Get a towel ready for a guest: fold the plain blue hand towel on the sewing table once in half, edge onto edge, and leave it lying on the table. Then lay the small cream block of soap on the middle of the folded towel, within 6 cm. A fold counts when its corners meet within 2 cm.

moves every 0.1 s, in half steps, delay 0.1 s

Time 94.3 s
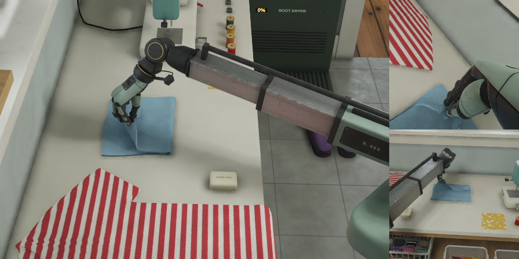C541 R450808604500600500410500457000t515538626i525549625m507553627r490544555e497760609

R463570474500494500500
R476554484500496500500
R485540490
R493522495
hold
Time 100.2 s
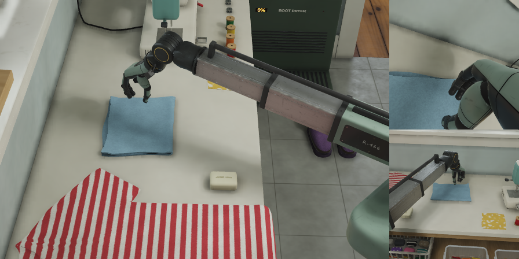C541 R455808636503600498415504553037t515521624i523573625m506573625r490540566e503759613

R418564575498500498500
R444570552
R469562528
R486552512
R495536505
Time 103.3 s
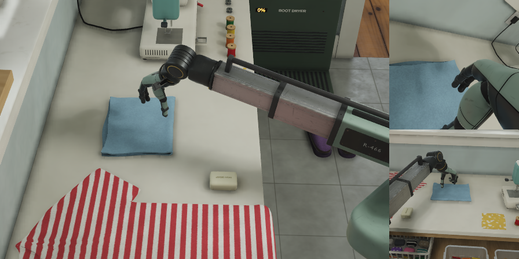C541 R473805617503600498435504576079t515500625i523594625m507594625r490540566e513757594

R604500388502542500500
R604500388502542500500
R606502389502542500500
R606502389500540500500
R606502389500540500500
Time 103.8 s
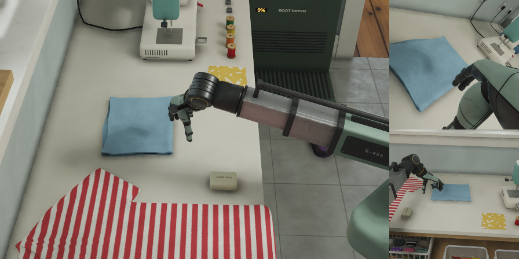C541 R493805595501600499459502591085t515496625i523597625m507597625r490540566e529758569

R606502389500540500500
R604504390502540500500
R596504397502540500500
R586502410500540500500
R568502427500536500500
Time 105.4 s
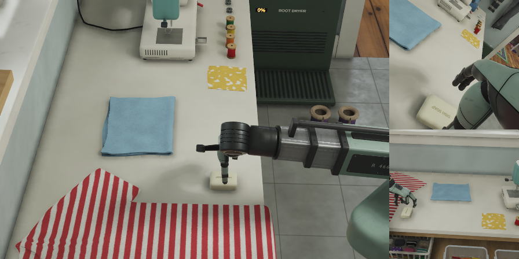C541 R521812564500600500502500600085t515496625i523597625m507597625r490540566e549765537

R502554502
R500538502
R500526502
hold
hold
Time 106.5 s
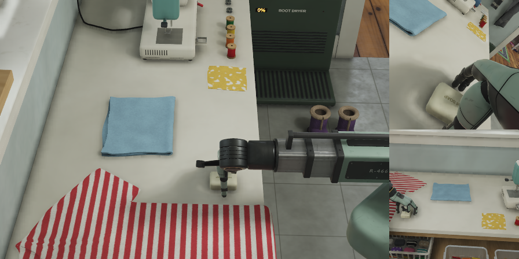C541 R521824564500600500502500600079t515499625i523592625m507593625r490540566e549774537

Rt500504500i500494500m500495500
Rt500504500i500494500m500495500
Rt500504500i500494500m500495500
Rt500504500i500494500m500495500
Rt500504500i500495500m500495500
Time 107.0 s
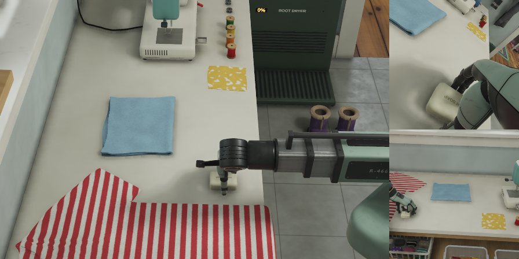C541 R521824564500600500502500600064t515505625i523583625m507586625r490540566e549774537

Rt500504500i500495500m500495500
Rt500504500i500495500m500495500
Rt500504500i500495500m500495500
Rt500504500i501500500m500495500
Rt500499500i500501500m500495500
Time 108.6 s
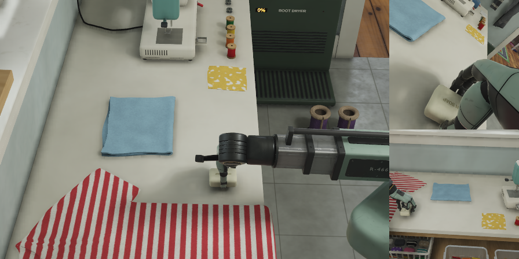C541 R520819565500600500502500600049t515511625i524575625m506576625r490540559e548770538

hold
Rr500501499
hold
hold
R479492521r500501499
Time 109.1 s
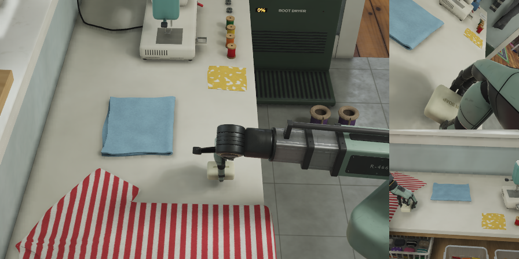C541 R519815566500600500502500600049t515511625i524575625m507576625r490542556e547767538

R455488542
R427484568
R408482583
R397482594
R392486599
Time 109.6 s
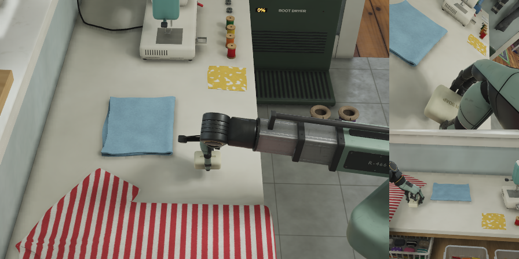C541 R508813576501600500502500600049t515511625i524575625m507576625r490543555e537765545

R392492601
R389496603
R390500601
R390500601500500502500
R392500601
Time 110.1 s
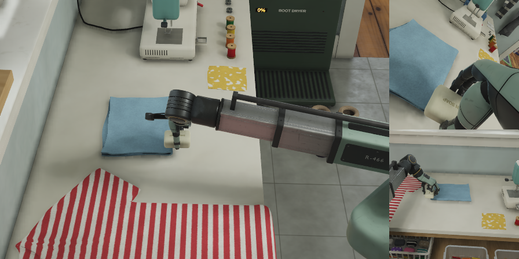C541 R486812596501600500502500600049t515511625i524575625m507576625r490543555e515763562

R392500601
R392504601
R394508597
R411522582
R432536564
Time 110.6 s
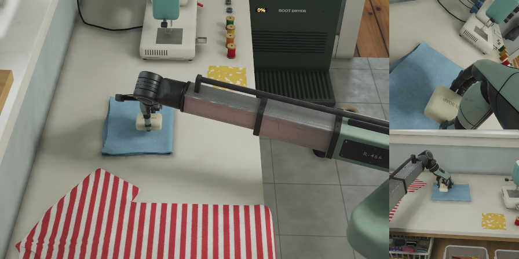C541 R465813615500600500502500600049t515511625i524575625m507576625r490543555e494764580

R460544538
R481544521
R495534509
R499522504
hold
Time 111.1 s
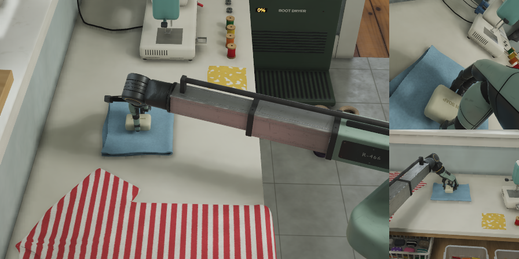C541 R458821622500600500502500600049t515511625i524575625m507576625r490543555e485771587

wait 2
Rt501524496i498488498m500489497
Rt500508499i499496499m500496499
Rt500499500i500501500m499500500
R500500502m500501500
Ri500501500m500501500
Rt501500500i500501500m500501500
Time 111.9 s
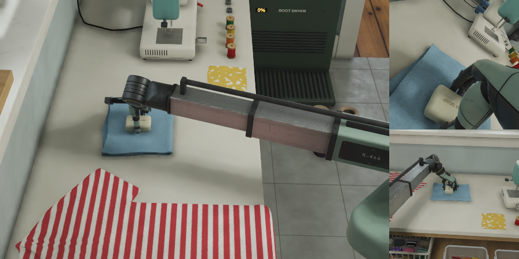C541 R458822622500600500502500600053t515509624i524577625m506577625r490543555e485772587

Rt500498500i500503500m500503500
Rt500495500i500508500m500508500r500499503
Rt500493500i500511500m500510500r500498506
R502498500t500494500i500510500m500510500r500497506
Rt500498500r500499506
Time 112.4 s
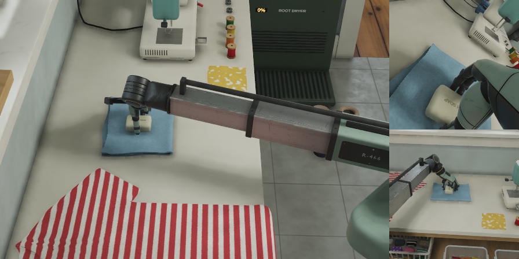C541 R457822622500600500502500600066t515504625i524585625m507585626r490541559e485772587

Rt500501500r500500505
R502496502
R502480502
R502460502
R504432501
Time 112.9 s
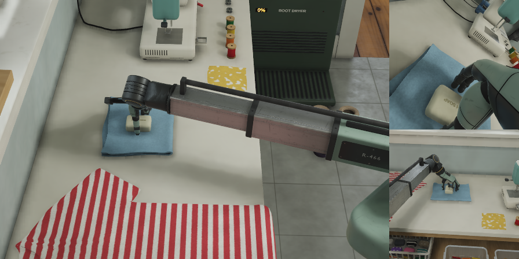C541 R458822622500600500502500600073t515503624i524590625m507591626r490540566e485772587

R509410497
R530396488
R558396476
R586408465
R606422457
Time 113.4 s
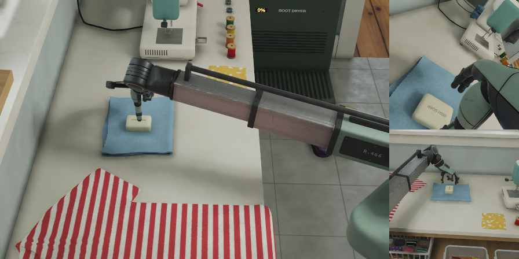C541 R461806620500600500502500600073t515503624i524590625m507591626r490540566e488758586

R608440458
R601450461
R582462468
R560472475
R537482485
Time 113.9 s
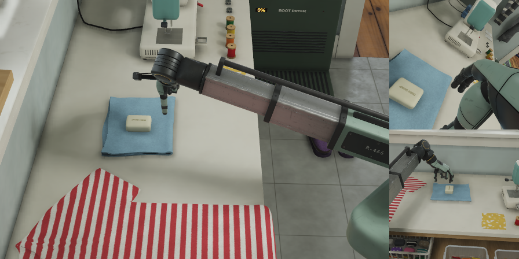C541 R481793612500600500502500600073t515503624i524590625m507591626r490540566e508747578

hold
R508496499
hold
hold
hold
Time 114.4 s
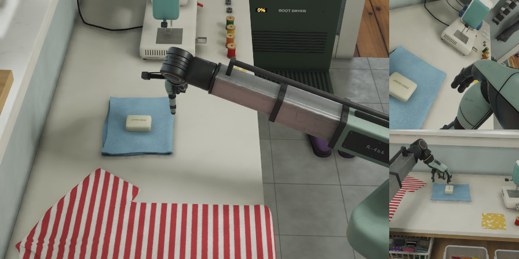C541 R485791610500600500502500600073t515503624i524590625m507591626r490540566e512746576

hold
hold
hold
hold
hold
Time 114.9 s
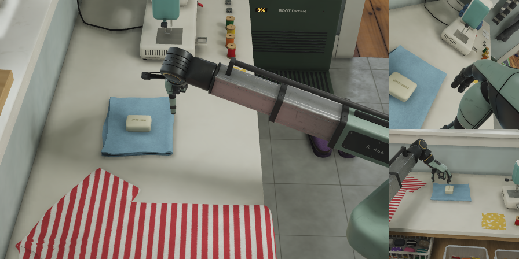C541 R485791610500600500502500600073t515503624i524590625m507591626r490540566e512746576

hold
hold
hold
hold
hold
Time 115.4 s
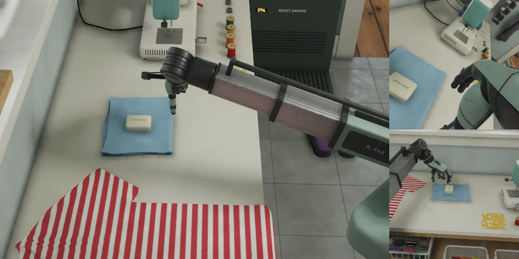C541 R485791610500600500502500600073t515503624i524590625m507591626r490540566e512746576

done
